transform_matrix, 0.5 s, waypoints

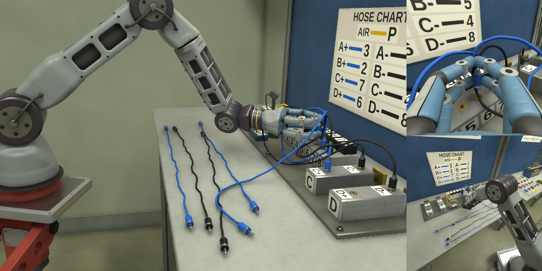R 529 -745 115, -18 -98 1, -98 18 -9, 0, tips 19 -5 147, 18 5 148, -18 18 146, -18 -7 147. Base. Camera -469 -620 402, 93 18 -32, 19 -98 0
matrix: -0.086 -0.980 -0.179 0.529 0.022 0.178 -0.984 -0.745 0.996 -0.088 0.006 0.115; gripper: 0.000; thumb: 0.019 -0.005 0.147; index: 0.018 0.005 0.148; middle: -0.018 0.018 0.146; ring: -0.018 -0.007 0.147
base: 0.000 0.000 0.000

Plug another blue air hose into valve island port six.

thumb: 0.019 0.009 0.140; index: 0.018 -0.016 0.136; middle: -0.018 0.000 0.139; ring: -0.018 0.013 0.137
base: 0.000 0.000 0.001
